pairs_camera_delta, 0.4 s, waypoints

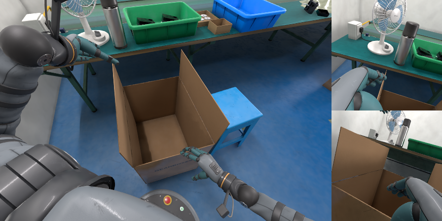R 97 231 570, -56 28 78, -37 -93 7, 96, tips 15 -12 123, 21 105 124, 4 107 125, -12 107 122, -28 104 102. L -195 -178 430, 52 -1 85, 71 56 -43, 96, tips 15 12 123, 21 -106 124, 4 -106 125, -13 -107 122, -28 -104 102. Camera 1162, 0 -59 -81

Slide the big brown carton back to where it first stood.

R: position x=+21 y=+8 z=-48 rotation rx=+0.0 ry=-0.4 rz=+0.1 thumb thumb_x=+0 thumb_y=+0 thumb_z=+0 index index_x=+0 index_y=+1 index_z=+0 middle middle_x=+0 middle_y=+0 middle_z=+0 ring ring_x=+0 ring_y=+0 ring_z=+0 little little_x=+0 little_y=+0 little_z=+1 | L: position x=+0 y=+0 z=+0 rotation rx=+0.0 ry=-0.1 rz=+0.0
